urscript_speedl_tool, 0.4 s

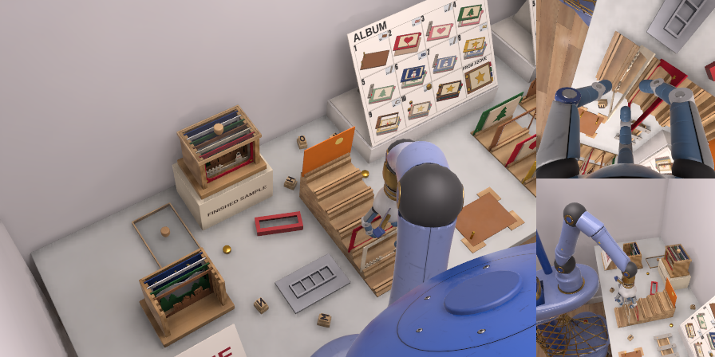R 260 1288 808, 2 100 -4, -51 4 86, 46, tips 0 -31 147, 27 15 147, -27 16 147. Base. Camera 1424, 0 80 60, 100 0 0

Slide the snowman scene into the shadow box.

speedl(in_tool([-0.002, 0.001, 0.021, 0.00, 0.00, 0.00]), a=5)
rq_move(173)
set_thumb([0.000, 0.000, 0.000])
set_index([0.000, 0.000, 0.000])
set_middle([0.000, 0.000, 0.000])
set_base([0.000, 0.000, 0.000])
